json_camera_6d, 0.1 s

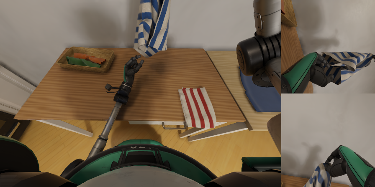R 56 -394 224, -28 -5 96, 24 -97 2, 0, tips 13 40 122, 17 54 124, 6 45 63, -10 43 56, -22 41 51. L -2 -169 468, 75 -58 -31, 39 78 -49, 12, tips 15 -28 123, 16 -67 125, 7 -43 73, -10 -40 65, -21 -39 59. Base. Head 0 52. Camera 1306, 0 -53 -85
{"right": {"position": [0.056, -0.394, 0.224], "rotation": [-0.929, -0.233, -0.287, 0.236, -0.971, 0.024], "gripper": 0.000, "thumb": [0.013, 0.040, 0.122], "index": [0.017, 0.054, 0.124], "middle": [0.006, 0.045, 0.063], "ring": [-0.010, 0.043, 0.056], "little": [-0.022, 0.041, 0.051]}, "left": {"position": [-0.002, -0.169, 0.468], "rotation": [-0.526, -0.247, -0.814, 0.391, 0.779, -0.490], "gripper": 0.012, "thumb": [0.015, -0.028, 0.123], "index": [0.016, -0.067, 0.125], "middle": [0.007, -0.043, 0.073], "ring": [-0.010, -0.040, 0.065], "little": [-0.021, -0.039, 0.059]}, "base": [0.000, 0.000, 0.000], "head": [-0.001, 0.906]}

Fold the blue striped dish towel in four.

{"right": {"position": [0.056, -0.393, 0.222], "rotation": [-0.921, -0.308, -0.240, 0.315, -0.949, 0.011], "gripper": 0.000, "thumb": [0.017, 0.053, 0.118], "index": [0.019, 0.042, 0.119], "middle": [0.006, 0.045, 0.063], "ring": [-0.010, 0.044, 0.056], "little": [-0.021, 0.041, 0.051]}, "left": {"position": [-0.006, -0.173, 0.474], "rotation": [-0.522, -0.250, -0.816, 0.395, 0.776, -0.491], "gripper": 0.018, "thumb": [0.015, -0.024, 0.124], "index": [0.015, -0.070, 0.125], "middle": [0.006, -0.043, 0.075], "ring": [-0.010, -0.040, 0.066], "little": [-0.021, -0.039, 0.060]}, "base": [0.000, 0.000, 0.000], "head": [0.000, 0.905]}
